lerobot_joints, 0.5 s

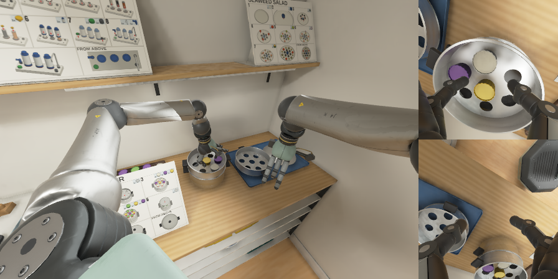R joints 117 -15 -133 55 -61 49 -18, 625 60 239, 0 0 -100, -100 -2 0, 65, tips 0 -42 145, 23 102 129, 0 40 147, -23 102 129. L joints 105 61 -108 101 -73 1 113, 566 362 166, 20 -6 -98, -94 28 -21, 58, tips 0 39 145, 23 -102 129, 0 -37 147, -23 -102 129. Torso joints 803. Base. Head 36 35. Camera 128 53 686, 66 47 -58, 58 -81 0
{"right_j1.pos": 117.2, "right_j2.pos": -15.0, "right_j3.pos": -132.5, "right_j4.pos": 55.2, "right_j5.pos": -61.0, "right_j6.pos": 48.6, "right_j7.pos": -18.1, "right_grip.pos": 51, "right_thumb_x.pos": 0.0, "right_thumb_y.pos": -42.0, "right_thumb_z.pos": 144.7, "right_index_x.pos": 23.0, "right_index_y.pos": 102.2, "right_index_z.pos": 129.3, "right_middle_x.pos": 0.0, "right_middle_y.pos": 40.3, "right_middle_z.pos": 146.6, "right_ring_x.pos": -23.0, "right_ring_y.pos": 102.2, "right_ring_z.pos": 129.3, "left_j1.pos": 105.0, "left_j2.pos": 61.4, "left_j3.pos": -108.0, "left_j4.pos": 101.2, "left_j5.pos": -72.6, "left_j6.pos": 1.1, "left_j7.pos": 113.0, "left_grip.pos": 46, "left_thumb_x.pos": 0.0, "left_thumb_y.pos": 38.6, "left_thumb_z.pos": 144.7, "left_index_x.pos": 23.0, "left_index_y.pos": -102.3, "left_index_z.pos": 129.5, "left_middle_x.pos": 0.0, "left_middle_y.pos": -37.0, "left_middle_z.pos": 146.7, "left_ring_x.pos": -23.0, "left_ring_y.pos": -102.4, "left_ring_z.pos": 129.2, "t1.pos": 803.3, "forward.pos": 0.0, "left.pos": 0.0, "turn_left.pos": 0.0, "pan.pos": 35.6, "tilt.pos": 35.4}

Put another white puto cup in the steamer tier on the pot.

{"right_j1.pos": 117.5, "right_j2.pos": -15.0, "right_j3.pos": -132.6, "right_j4.pos": 55.1, "right_j5.pos": -61.2, "right_j6.pos": 49.0, "right_j7.pos": -18.3, "right_grip.pos": 52, "right_thumb_x.pos": 0.0, "right_thumb_y.pos": -42.5, "right_thumb_z.pos": 144.7, "right_index_x.pos": 23.0, "right_index_y.pos": 101.8, "right_index_z.pos": 129.9, "right_middle_x.pos": 0.0, "right_middle_y.pos": 40.7, "right_middle_z.pos": 146.7, "right_ring_x.pos": -23.0, "right_ring_y.pos": 101.8, "right_ring_z.pos": 129.9, "left_j1.pos": 110.7, "left_j2.pos": 72.0, "left_j3.pos": -112.8, "left_j4.pos": 94.5, "left_j5.pos": -75.3, "left_j6.pos": 8.3, "left_j7.pos": 77.7, "left_grip.pos": 46, "left_thumb_x.pos": 0.0, "left_thumb_y.pos": 38.8, "left_thumb_z.pos": 144.7, "left_index_x.pos": 23.0, "left_index_y.pos": -102.3, "left_index_z.pos": 129.7, "left_middle_x.pos": 0.0, "left_middle_y.pos": -37.1, "left_middle_z.pos": 146.7, "left_ring_x.pos": -23.0, "left_ring_y.pos": -102.3, "left_ring_z.pos": 129.3, "t1.pos": 799.8, "forward.pos": -0.1, "left.pos": 0.2, "turn_left.pos": 0.0, "pan.pos": 35.5, "tilt.pos": 35.5}
